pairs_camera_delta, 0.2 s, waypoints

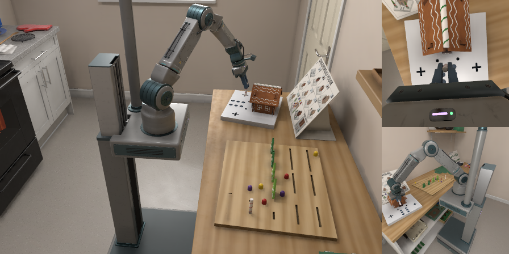R 300 -224 1878, 36 84 39, -35 51 -79, 11. Base. Camera 984, -1 -84 -55

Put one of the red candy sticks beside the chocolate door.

position x=+15 y=-2 z=+24 rotation rx=+0.2 ry=+0.0 rz=-0.3 grip=-2 | base forward=+0 left=+0 turn_left=+0.0
